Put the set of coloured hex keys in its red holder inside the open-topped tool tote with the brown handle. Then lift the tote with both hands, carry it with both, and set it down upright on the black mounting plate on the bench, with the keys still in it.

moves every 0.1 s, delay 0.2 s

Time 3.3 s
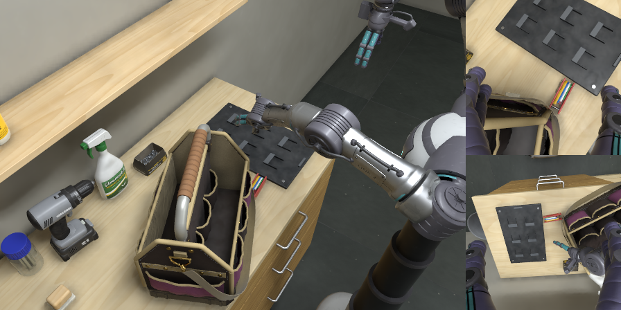C548 R574621436500600500444500417083t500450596i508549597m492549597e625597450 L517697459491581558597520488083t500550596i508451597m492453598e552639394

L501499496491506506500
L501499497495504504500
hold
hold
R495507503501496502500t500501500i500499500m500499500 L500493495500499505500t500499500i500501500m500501500
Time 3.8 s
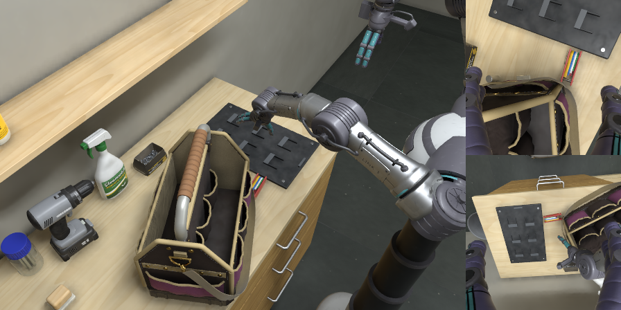C548 R574621436500600500444500417083t500450596i508549597m492549597e625597450 L518697457488588545592527471083t500550596i508451597m492451597e554638396

R490515506502491503500t500504500i500496500m500496500 L500486489501498509500t500495500i500505500m500505500
R486522510502486504500t500508500i500492500m500492500 L502480483502497513500t500492500i500508500m500508500
R484526512502483506500t500510500i500490500m500490500 L502476480502496516500t500494500i500509499m500505500
R482528513503482507500t500509501i500497501m500497501 L502474478502496518500i500503499m500504500
R482528513503482506500t500517502i500488502m500488502 L502474478502497518500t500498500i500503500m500504500
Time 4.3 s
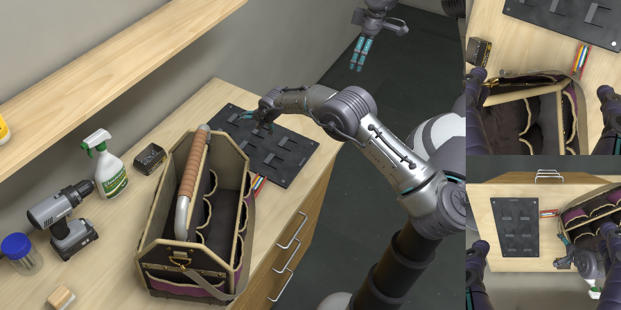C548 R569628439495600502457500410076t500456596i508543597m492543597e623600454 L518691451473585546588541475076t500544596i508457598m492457597e559623394

R482528513503482506500t500497499i500499499m500499499 L502475478502496518500t500498500i500501500
R481528512503482506500t500497499i500499499m500499499 L501475478502496518500t500497500
R481528512503482506500t500496498i500501498m500501498 L501475478502496518500t500491501i500508501m500508501
R482528513503483506500t500514500i500490500m500490500 L501475479502496518500t500501500i500501500m500501500e528485498
R482528513503483507500t500500499i500500499m500500499 L501475479502496518500t500497500i500503500m500504500e522486494
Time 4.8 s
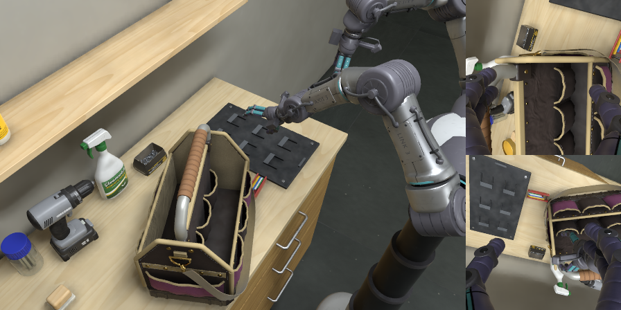C548 R559644446483598503489502401064t500462597i508537597m492537597e619606461 L518677440444569546570569483067t500540596i508461597m492461597e575609393

R482528513503482506500t500498500i500501500m500501500 L501475478501496518500t500502499i500497499m500497499e518487492
R482528513503482506500t500494499 L501475478501496518500t500501499e516489492
R481528513503482506500i500502500m500502500 L501475479502496518500e513490491
R481528513503482506500 L501475479503496518500e508490489
R482528513503483506500 L501475479502497518500m500499500e504490487
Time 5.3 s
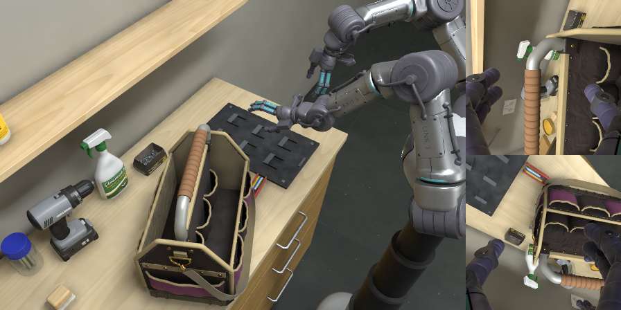C548 R549659453471596501521507403060t500463596i508535597m492535597e615616468 L518663428422545543545589489064t500538596i508463597m492463597e584603389

R482528513503483507500 L500476479502497517500e500490486
R481528513503482507500 L500477481502496516500e497491486
R481528513503482506500 L500481485502497513500e495493487
R482528513503482506500 L500487489501498509500e494495489
R482528513503482506500 L500493494500499505500e496497494
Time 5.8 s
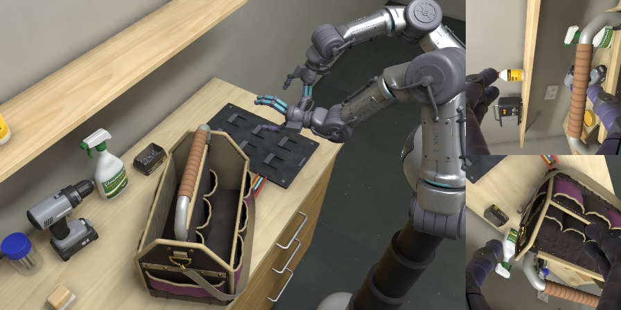C548 R539674460461592495550516415061t500463596i508536597m492536597e609628472 L518650418409516539516599495066t500539596i508462597m492462597e584598382

R481527513503482506500
R482527513503483506500
R483526512502484506500
R486521510502487505500
R490515507502491503500
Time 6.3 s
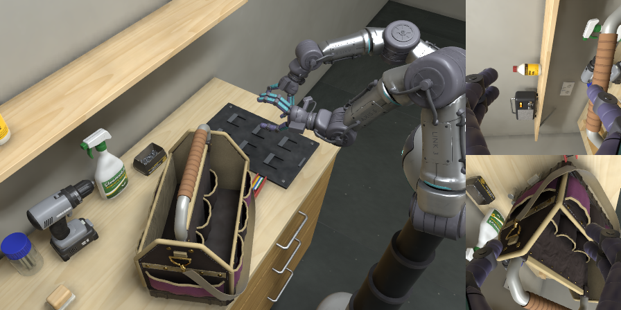C548 R529689467455588485572527436061t500463596i508536597m492536597e603644471 L518647416408511538510599495066t500539596i508462597m492462597e583597380

R495507504501495502500
R499502501
hold
hold
hold
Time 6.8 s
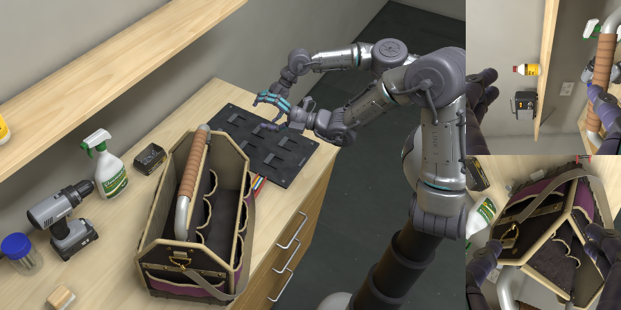C548 R525694469453586481578531445061t500463596i508536597m492536597e600649468 L518647416408511538510599495066t500539596i508462597m492462597e583597380

R500502500 L501502499
R500506500e499507499 L501506499e500507500
R500511499e500512499 L500511500e500513499
R500515499e500516500 L500516500e501517499
R500519500e500519500 L500519500e500520500
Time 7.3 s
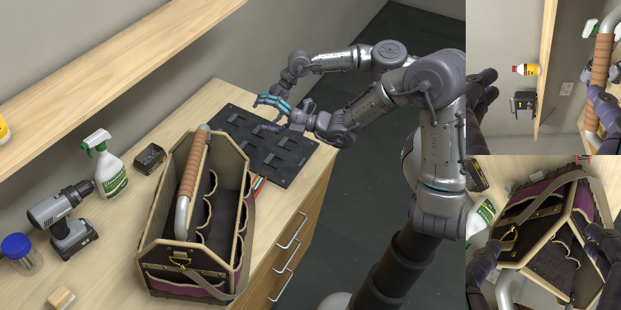C548 R525697469453586481578531445061t500463596i508536597m492536597e600652468 L518650416408511538510599495066t500539596i508462597m492462597e583600380

R500523500e500523500 L500523500e498522501
R500526500e500524499 L500526500e497523503
R500524500e500523500 L501525499e498523503
R500521500e500521500 L501521499e499521501
R501519500e500519500 L500518500e500520499
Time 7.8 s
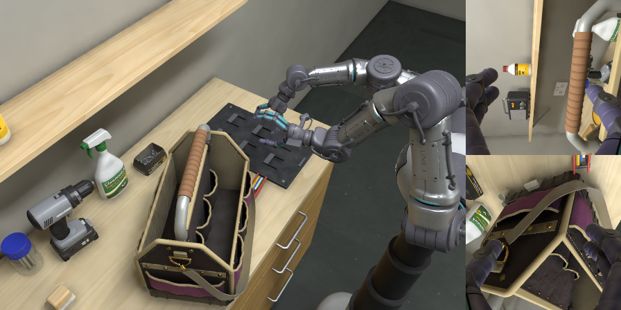C548 R525709469453586481578531445061t500463596i508536597m492536597e600664468 L518663416408511538510599495066t500539596i508462597m492462597e582611381

R501519500e500520500 L500519500e500520499
R500520500e500521500 L500521500e500521500
R500520500e500521500 L500520500e501521500
R500521500e500521500 L500521500e500521500
R501520500e500521500 L501520499e500521500
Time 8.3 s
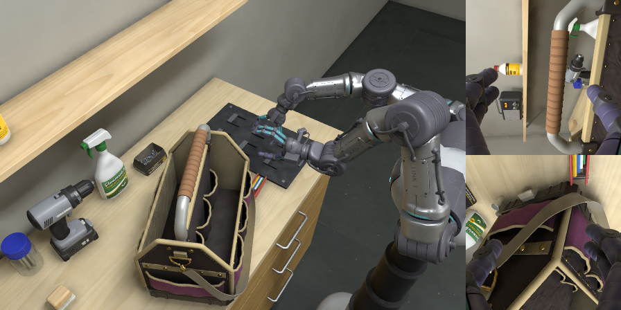C548 R525720469453586481578531445061t500463596i508536597m492536597e600674468 L518673416408511538510599495066t500539596i508462597m492462597e582622381

R500519500e500520500 L501519499e501520499
R500520500e500521500 L500520500e500521500
R500520499e500521500 L500521500e500521500
R500521499e500521500 L500521500e500521500
R500522500e500521500 L500521500e500521500
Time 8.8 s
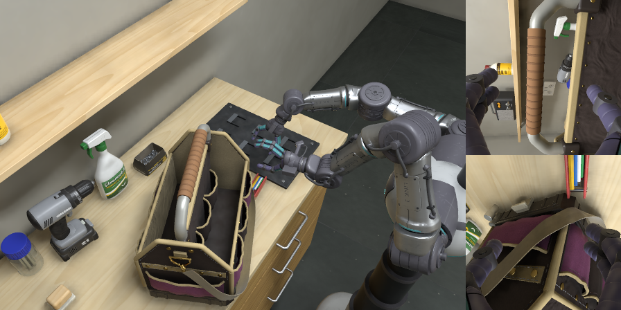C548 R525731469453586481578531445061t500463596i508536597m492536597e600686468 L518685416408511538510599495066t500539596i508462597m492462597e582633381

R501522500e500522500 L500521500e499522501
R501519500e500520500 L500520499e500520500
R500519500e500519500 L501519499e500520500
R500519500e500520499 L501519500e500520500
R500520500e500520500 L500520500e500520500
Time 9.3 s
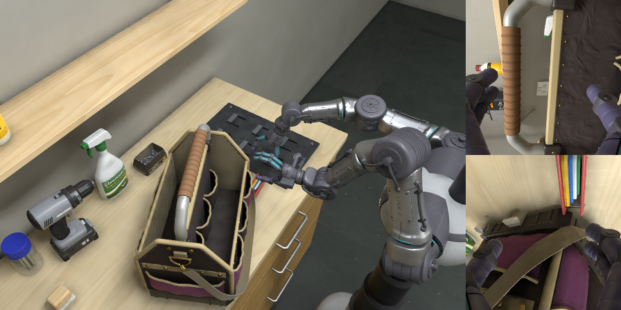C548 R525742469453586481578531445061t500463596i508536597m492536597e600697468 L518696416408511538510599496066t500539596i508462597m492462597e582644381

R500520500e500520500 L500520500e500521500
R500520500e500520500 L500520500e500521500
R501519500e500520500 L501519500e500520499
R501518500e500520500 L500519500e501520499
R500516499e500519500 L500516499e503519497
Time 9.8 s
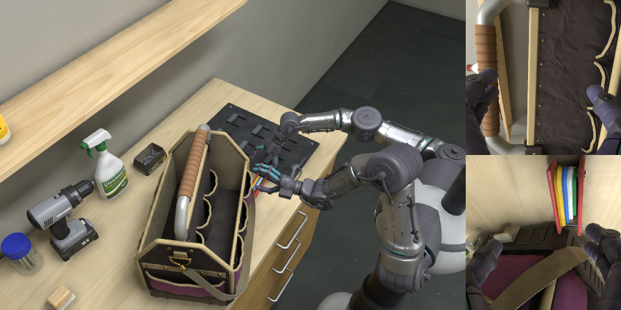C548 R525753469453586481578531445061t500463596i508536597m492536597e600707468 L518706416408511538510599495066t500539596i508462597m492462597e582655381

R500512499e500515500 L500512499e504515497
R500507500e500509500 L501507500e502509498
hold
L500500500
hold
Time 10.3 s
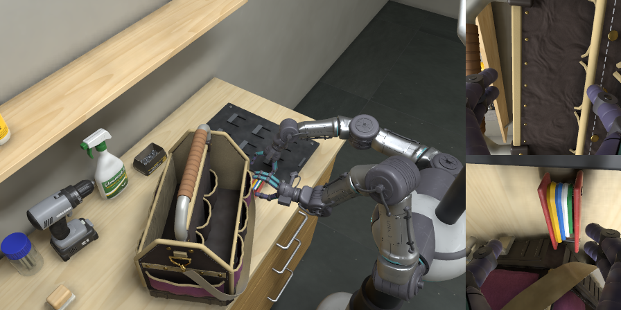C548 R525758469453586481578531445061t500463596i508536597m492536597e600714468 L518712416408511538510599496066t500539596i508462597m492462597e583662380

hold
R501510498t500502500
R501519496t500506500i500496500m500496500
R501522497t500506500i500495500m500495500
R500520498501501500500t500504500
R500518499i500496500m500496500
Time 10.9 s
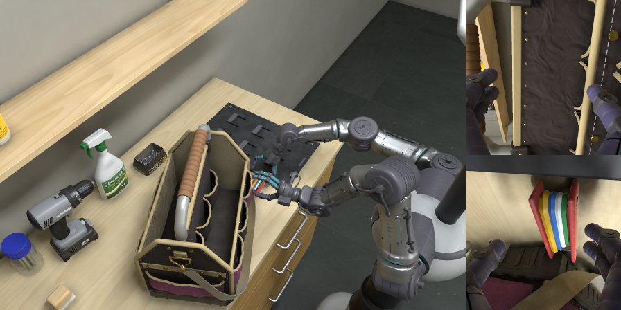C548 R526765468453586481578531445054t500467596i508533597m492533597e600717468 L518712416408511538510599495066t500539596i508462597m492462597e583661380

R500516500500500500500
R500509500i500497500m500497500
Rt500515498i500487498m500487498
R501501500t500501500i500501500m500500499
Rt500501500i500499500m500499500
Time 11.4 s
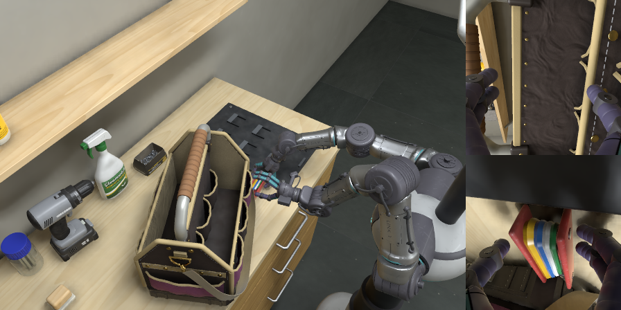C548 R526771468453586482578531445044t500472596i508527597m492527597e599721466 L518712416408511538510599495066t500539596i508462597m492462597e583661380

Rt500506499i500495500m500495500
Rt500525493i500481496m500481496
Rt500535482i500471490m500471490
Rt500536478i500469487m500470487
Ri500468486m500468486
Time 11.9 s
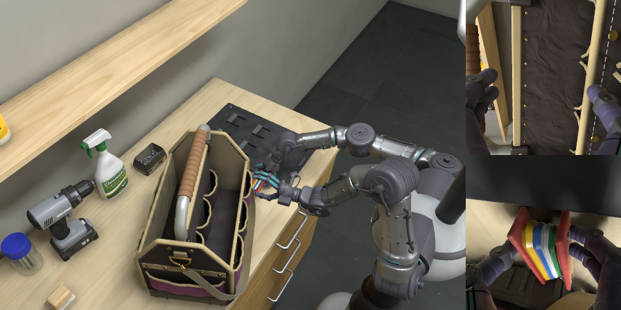C548 R526771468453586482578531445032t500479595i508522596m492522596e599721466 L518712416408511538510599495066t500539596i508462597m492462597e583661380

R501496500i500468485
R504488501
R510478504
R519471507
R522471508
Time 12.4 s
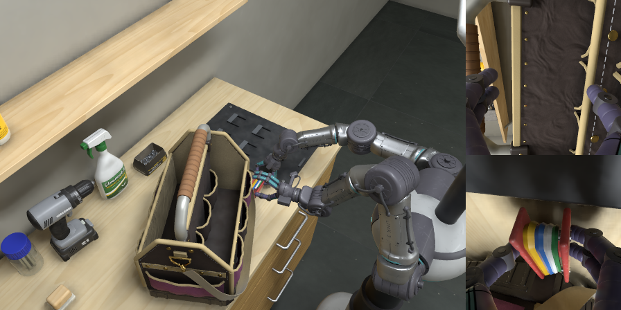C548 R528766469453586482578531445031t500480595i508522596m492522596e602717470 L518712416408511538510599495066t500539596i508462597m492462597e583661380

R520475507
R513483504
R506492502
hold
hold
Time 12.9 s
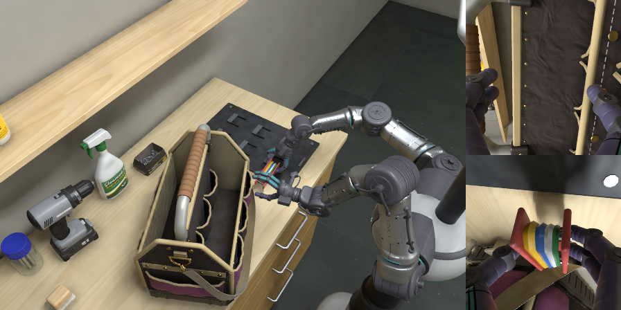C548 R536756472453586482577531445031t500480595i508522596m492521596e611709478 L518712416408511538510599495066t500539596i508462597m492462597e583661380

hold
R500498499 L501498500
R500493499e500493500 L500493500e500494501
R500486499e500485500 L500486500e499486501
R500479500e500479500 L500480499e499480501
R501474500e501476500 L501475499e502477498
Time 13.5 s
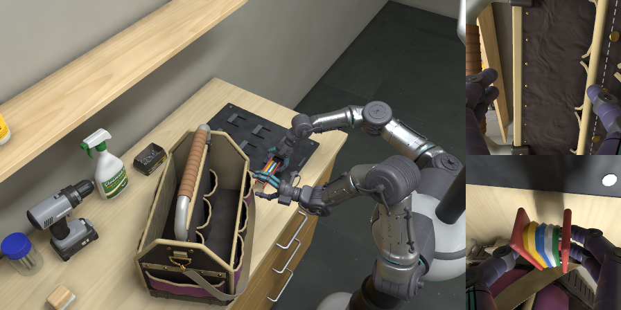C548 R536754472453586482577531445031t500480595i508522596m492521596e611705477 L518710416408511538510599495066t500539596i508462597m492462597e583659380

R501472500e501476500 L501473500e503477497
R501476500e501478500 L501476500e501478498
R500477500e500479500 L500478500e500479500
R500478500e500479500 L500478500e500479500
R500478500e500479500 L500479499e500479501
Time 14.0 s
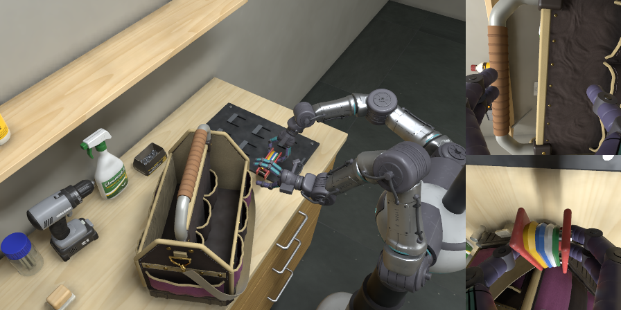C548 R536741472453586482578531445031t500480595i508522596m492521596e611693477 L518697416408511538510599495066t500539596i508462597m492462597e584647379

R501478500e500479500 L500479499e499479501
R501478499e500479500 L500479500e499479501
R500479499e500479500 L501479500e499479500
R500479500e500479500 L501479500e500479500
R500481500e500480500 L500482499e498480502
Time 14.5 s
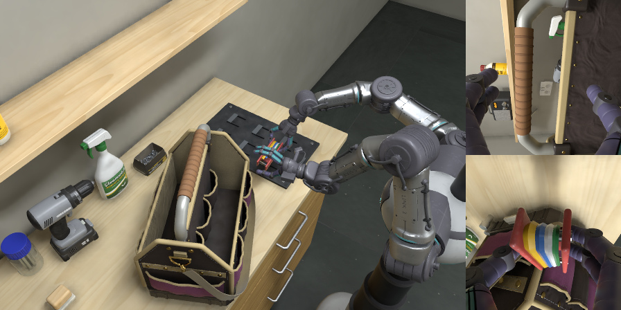C548 R536730472453586482578531445031t500480595i508522596m492521596e611682477 L518686416408511538510599495066t500539596i508462597m492462597e584635379

R500487500e500485500 L500488499e496485504
L500495500
hold
hold
hold
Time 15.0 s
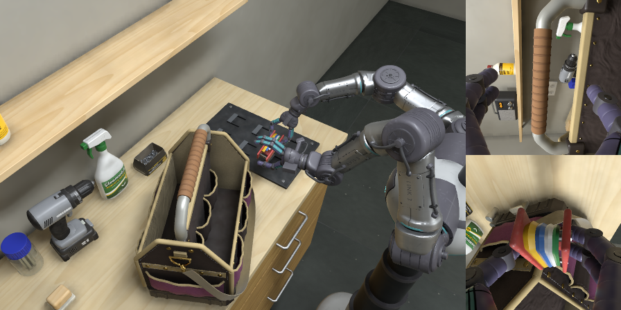C548 R536724472453586482578531445031t500480595i508522596m492521596e611676477 L518680416408511538510599495066t500539596i508462597m492462597e583629380

R501498500
R501498500500499500500 L498499501t500499500i500501500m500501500
R502496500502495502500 L488500505e483502496
R504494500504491504500 L477502510e466506493
R505492501506487505500 L464504514501500500500e461512496
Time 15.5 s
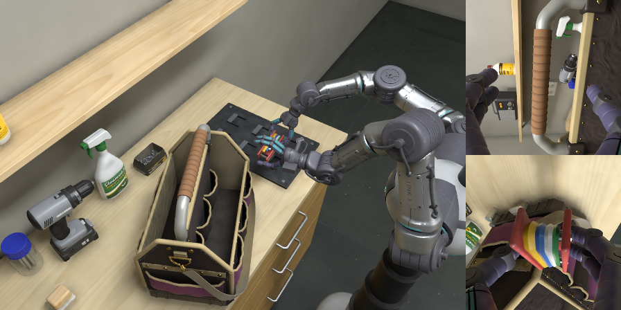C548 R536723472453586482578531446031t500480595i508522596m492521596e611676478 L517679416408511538510599495065t500539596i508462597m492462597e580629380

R505491501508484505500 L457505517e465518503
R506491502508484505500 L455505519
R507491502508483506500t500534480m500469485 L455504518
R507491502508483506500 L459504516
R506491501508483506500 L464503515t500499500i500503500m500503500
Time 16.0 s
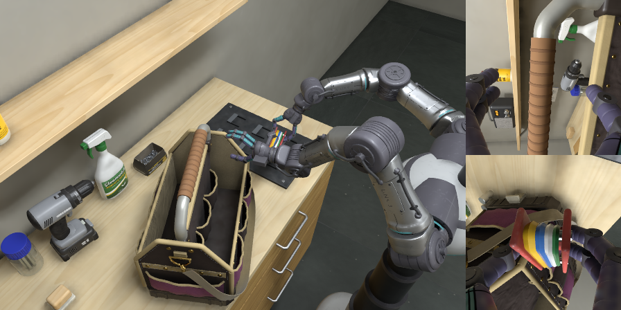C548 R538720473450584480585544472031t500480595i508522596m492521596e615675481 L496682425408510538510599496065t500538596i508463597m492462596e562639381

R506490501508483506500 L469503513t500498500i500501500m500501500
R506490502508483506500 L472502511t500489501i500509501m500509501
R506491502508484506500 L477502509t500499500i500502500m500502500
R506491501508484506500 L483501507t500498500i500505500m500505500
R507491501508483505500 L492500504t500498500i500504500m500504500
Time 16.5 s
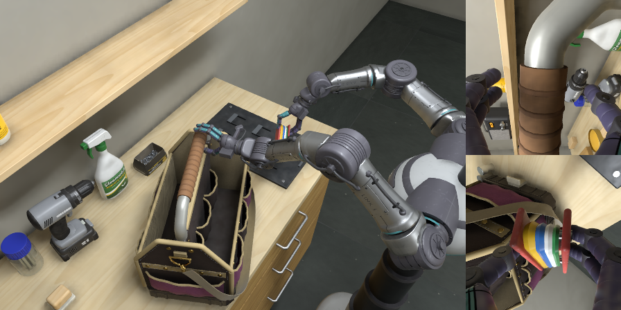C548 R541715474448582476583555507031t500480595i508522596m492522596e620675483 L478684432408511538510599496055t500533596i508467597m492467597e554651385

R507491501508483505500 Lt500493500i500507500m500507500
R506491502508483506500 Lt500490500i500509500m500509500
R506491502507483506500 Lt500491500i500510500m500510500
R506491502507484506500 Lt500493500i500511500m500511500
R506491501508484506500 Lt500493500i500511500m500512500
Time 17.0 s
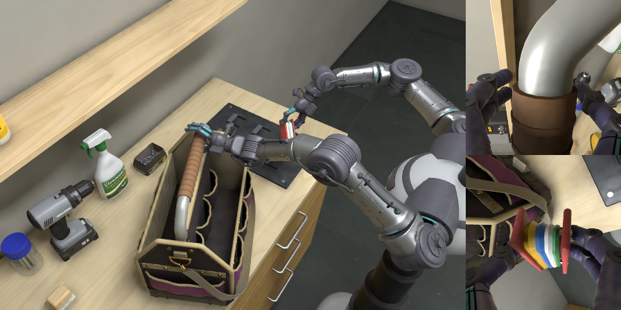C548 R545710475447580472568560543031t500480595i508522596m492522596e623675484 L475684433408510538510599496037t500525596i508477597m492476597e553653386

R506491501508483506500 Lt500491500i500511500m500511500
R506490501508483505500 Lt500494500i500506500m500505500
R506491501508483505500 Lt500494500i500506500m500506500
R506491501508483506500 Lt500494500i500506500m500506500
R507491502508483506500 Lt500494500i500506500
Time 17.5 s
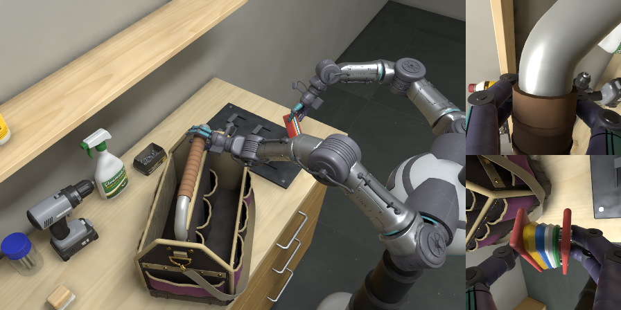C548 R548706475449579467544557569031t500480595i508522596m492522596e625675485 L475684433408510538510599496015t500515596i508489597m492489597e553653386

R507490502508484506500 L500499499t500494500i500506500m500506500
R506490502508484506500 L501496496500501500500t500494500i500506500m500506500
R506491501508483506500 L504494493500502500500t500491496i500507497m500506497
R506491501508483505500 L508495490500503500500t500477485i500516490m500516490
R507490500508483505500 L514495487501503500500t500468471i500523482m500522482
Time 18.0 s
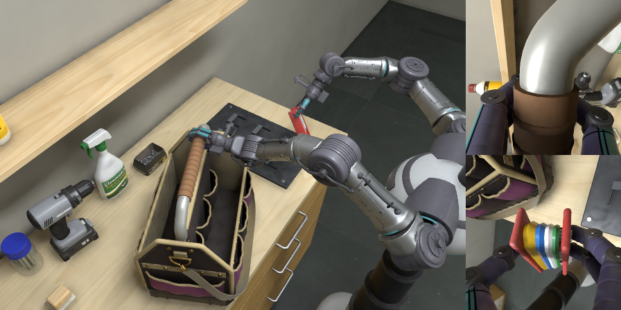C548 R551702476450579464517550585031t500480595i508522596m492522596e627674486 L475684433409511539510599496004t500511598i508496598m492496597e553652385

R507490500508483506500 L521495486501504501500t500470470i500521483m500520483
R508490500508483506500 L525495489500505501500t500476477i500518486m500515488
R508490501508484506500 L529495496500506500500t500485489i500510495m500507497
R507491501508484506500 L530495504500507500500i500507497
R507491501508483506500 L530495512500507500500i500508495m500507495
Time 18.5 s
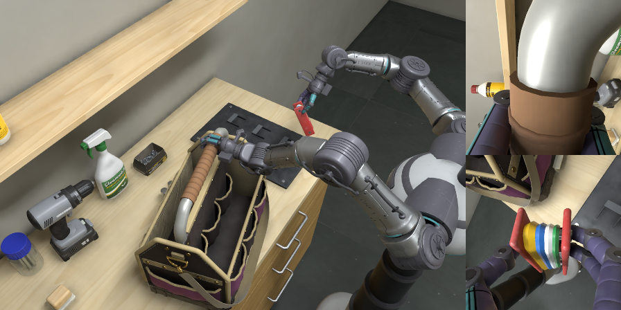C548 R554697477454579461485537592031t500480595i508522596m492522596e628674486 L484684428412510545509599496000t500495587i508511587m492511587e555644379

R508490501508483506500 L529494518500506500500t500487491i500511491m500511491
R508490502508483505500 L527494522499506499500t500486489i500512490m500510491
R508491502509484505500 L524494524499506499500
R507491501509483506500 L522495524500506499500
R508490501508483506500t500533481i500468484m500468484 L521495522499506499500
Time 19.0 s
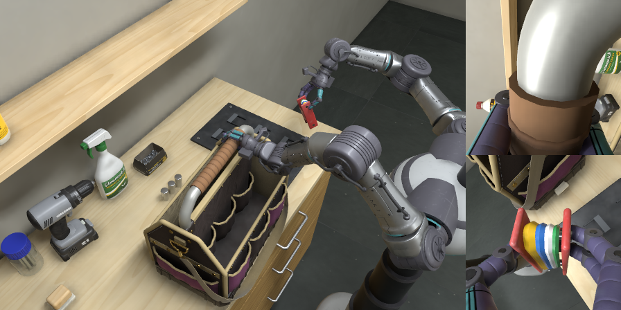C548 R556693478458581459454520586031t500480595i508522596m492521596e628672486 L498684437418509556508600495000t500494587i508510589m492510589e560641382

R508491501507484505500 L518495520499505499500
R507492500507486505500 L515495517499504499500
R505493500505489504500 L511499512499504498500
R504495500504493503500 L508498507
R503497499
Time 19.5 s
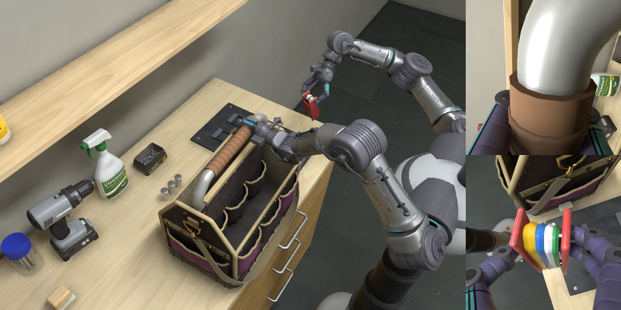C548 R559689479462583459430503571030t500480595i508522596m492521596e628671485 L507684448423509564507600495000t500494587i508510589m492510588e563642386

R502498499501499500500 L503497501
hold
L502497499
hold
hold
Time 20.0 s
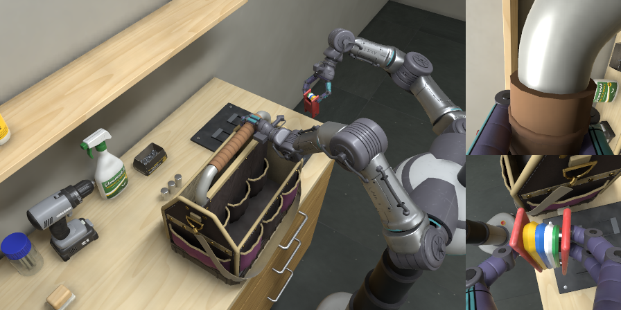C548 R560688479462583459427500568030t500480595i508522596m492521596e628670485 L508684449424509565508600495000t500494587i508510589m492510588e563643386

R503499499
R503498498
hold
hold
R502499499 L502496499500500500500
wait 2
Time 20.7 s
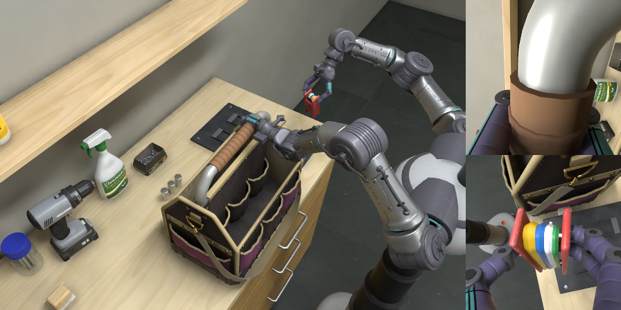C548 R560688479462583459427500568030t500480595i508522596m492521596e628670485 L508684449424509565507600495000t500494587i508510589m492510588e563643387

hold
hold
R501495492 L501499499t500490492i500506495m500505496
R499492482 Lt500498499i500501499m500501499
R497490473 Lt500499500i500501500m500501500
R496490467 Lm500501499
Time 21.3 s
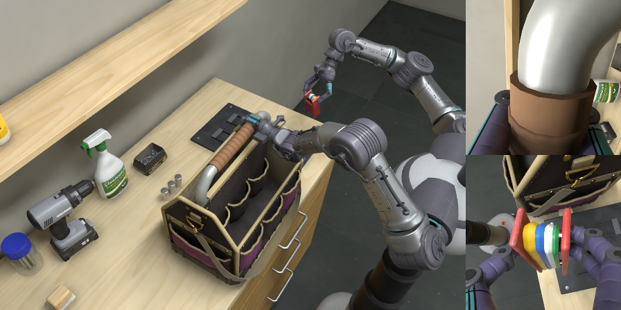C548 R560687475462583459427500568030t500480595i508522596m492521596e628670485 L508684449424508565507600496000t500494587i508509590m492509589e563643387

R495490463 Lt500499500i500501499m500501499
R494490462
R492491462 Lt500505504i500493503m500491504
R490492462500501500500 L501499497t500507506i500491505m500489506
R487494463 L500499487498501499500t500511506i500486505m500484506
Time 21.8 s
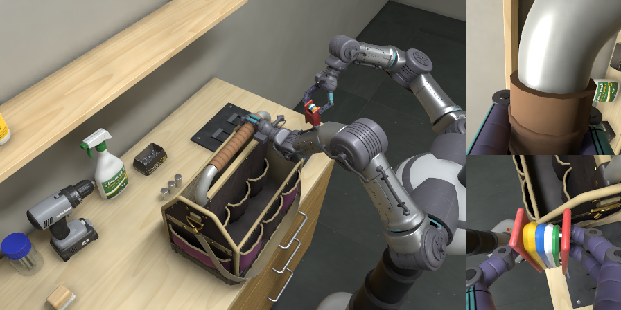C548 R556682457462583460427500568030t500480595i508522596m492521596e624666483 L508684449424508565507600495000t500496588i508507590m492508589e563643387

R485496464 L497499474t500510506i500488505m500486506
R481500466 L491499461499501499500t500513505i500485505m500487505
R477504468 L486499453500503499500t500508504m500495503
R474508472501501500500 L481499452500505499500t500508501m500496501
R472512477 L475500455500507500500t500507498i500496500m500494500
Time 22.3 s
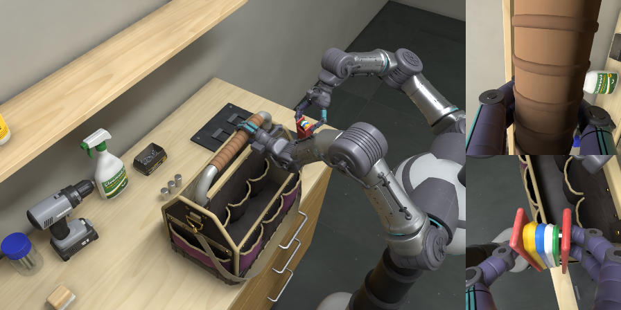C548 R546682437462583460428500569030t500480595i508522596m492521596e613662475 L503684433427510567508600494009t500512597i508490597m492494596e558639375

R471515480 L474500457499507500500t500507497i500494499m500490500
R471518483 L476500461499506500500t500509497i500492499m500487500
R472521486500500500500 L481500470500505500500t500511498i500490499m500487500
R473524490 L486501480500504500500t500508501i500489500m500488500
R477524493 L493500489t500507502i500488500m500488500
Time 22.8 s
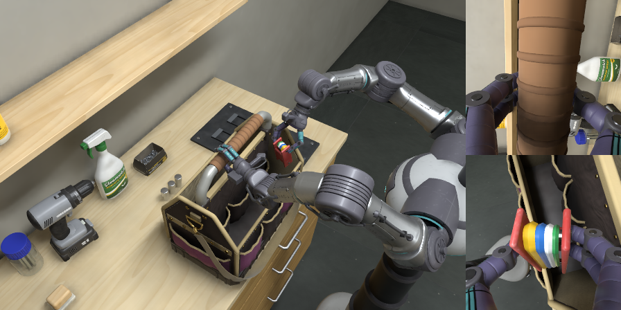C548 R530692428462584461428500569030t500480595i508522596m492521596e599666464 L491684414434510575507600493034t500525593i508480597m492479597e548642352

R483523495 Lt500508502i500488500m500488500
R490519497500501500500 L501499500t500509501i500488500m500489500
R495514499 Li500492500m500493500
R498508500
Lm500499500
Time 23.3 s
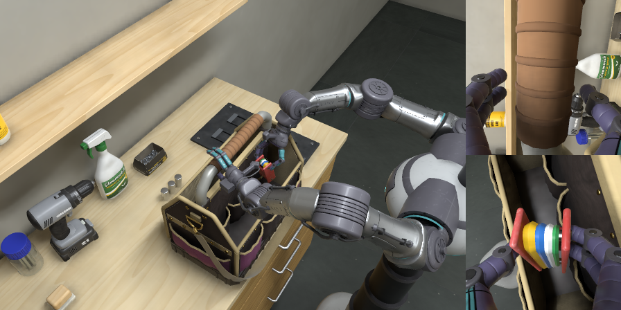C548 R523702426462584461429500570030t500480595i508522596m492521596e593672456 L490684412435510575507599493059t500536596i508465597m492465597e548643349

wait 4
L501499500
R500499501
L501499500
hold
hold
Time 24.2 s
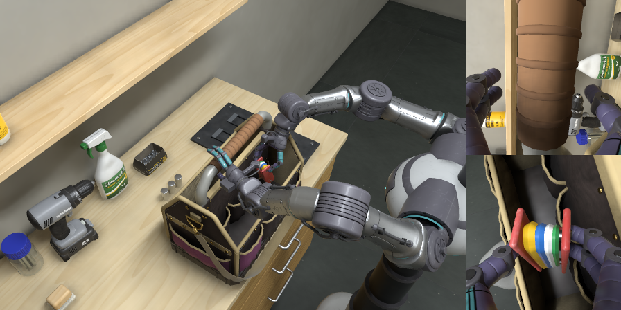C548 R523703426462584461429500570030t500480595i508522596m492521596e593673456 L490684412435510575507599493062t500537596i508464597m492464597e548643349

R500510500
R500521500
R500530500
R500533500
R500530500
